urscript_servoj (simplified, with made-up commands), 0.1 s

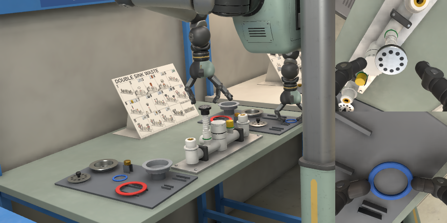R joints 64 82 -122 103 -33 -14 -110, 269 -496 9, 0 0 -100, -83 -55 0, 45, tips 0 -33 129, 23 94 136, 0 30 130, -23 93 137. L joints 98 16 -111 130 -70 -6 52, 333 50 234, 0 0 -100, 86 51 0, 61, tips 0 40 145, 23 -97 134, 0 -38 146, -23 -94 136. Torso joints 938. Base. Camera -706 1397 641, 65 -72 -25, -75 -65 -9
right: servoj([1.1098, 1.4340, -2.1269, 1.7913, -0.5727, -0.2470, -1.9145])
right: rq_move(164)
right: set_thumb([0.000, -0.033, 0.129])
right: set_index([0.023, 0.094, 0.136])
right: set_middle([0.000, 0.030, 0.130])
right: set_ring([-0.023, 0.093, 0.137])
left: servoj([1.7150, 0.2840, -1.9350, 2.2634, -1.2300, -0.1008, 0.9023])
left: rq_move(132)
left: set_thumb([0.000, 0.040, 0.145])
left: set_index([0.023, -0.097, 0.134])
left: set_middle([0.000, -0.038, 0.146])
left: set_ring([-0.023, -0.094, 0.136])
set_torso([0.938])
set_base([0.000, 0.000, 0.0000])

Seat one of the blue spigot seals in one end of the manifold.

right: servoj([1.1180, 1.4425, -2.1220, 1.8021, -0.5890, -0.2512, -1.9134])
right: rq_move(195)
right: set_thumb([0.000, -0.030, 0.129])
right: set_index([0.023, 0.091, 0.138])
right: set_middle([0.000, 0.026, 0.129])
right: set_ring([-0.023, 0.087, 0.141])
left: servoj([1.7338, 0.3814, -1.9772, 2.3443, -1.2130, -0.1306, 0.8741])
left: rq_move(130)
left: set_thumb([0.000, 0.041, 0.145])
left: set_index([0.023, -0.102, 0.130])
left: set_ring([-0.023, -0.102, 0.130])
